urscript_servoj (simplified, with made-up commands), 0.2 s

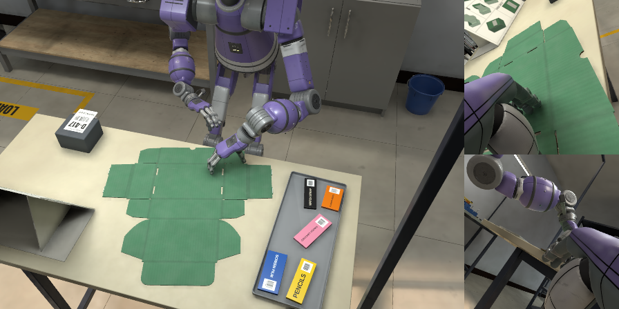R joints -14 22 -13 113 -50 34 50, 254 -35 731, 49 58 -64, 42 49 76, 96, tips 15 -12 123, 21 106 124, 4 106 125, -13 107 122. L joints 55 25 -22 104 54 -83 -28, 504 98 817, 1 -1 -100, -50 87 -2, 96, tips 15 13 123, 21 -106 124, 4 -105 126, -13 -107 122. Torso joints 390. Base. Camera 1414 398 1916, -64 -20 -74, -28 96 -2
right: servoj([-0.2489, 0.3762, -0.2318, 1.9781, -0.8762, 0.5950, 0.8676])
right: rq_move(0)
right: set_thumb([0.015, -0.012, 0.123])
right: set_index([0.021, 0.106, 0.124])
right: set_middle([0.004, 0.106, 0.125])
right: set_ring([-0.013, 0.107, 0.122])
left: servoj([0.9552, 0.4381, -0.3889, 1.8201, 0.9350, -1.4470, -0.4818])
left: rq_move(0)
left: set_thumb([0.015, 0.013, 0.123])
left: set_index([0.021, -0.106, 0.124])
left: set_middle([0.004, -0.105, 0.126])
left: set_ring([-0.013, -0.107, 0.122])
set_torso([0.390])
set_base([0.000, 0.000, 0.0000])

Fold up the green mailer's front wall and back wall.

left: servoj([0.9862, 0.4279, -0.4012, 1.7984, 0.9290, -1.4703, -0.4687])
left: set_thumb([0.015, 0.012, 0.123])
left: set_middle([0.005, -0.102, 0.127])
set_base([0.000, 0.000, -0.0001])
